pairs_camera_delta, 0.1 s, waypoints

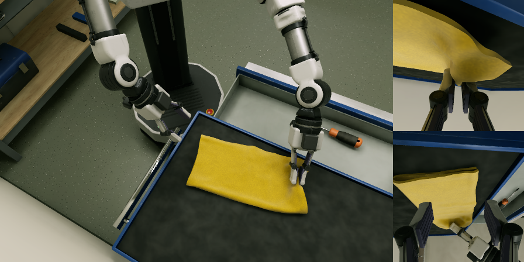R -43 -12 810, 59 52 62, 33 -85 41, 60. L 263 122 790, -10 97 24, 99 11 -4, 7. Camera 1766, -5 -48 -88

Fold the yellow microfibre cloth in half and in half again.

L: position x=-7 y=-13 z=-19 rotation rx=+0.7 ry=+1.4 rz=+0.9 grip=-3
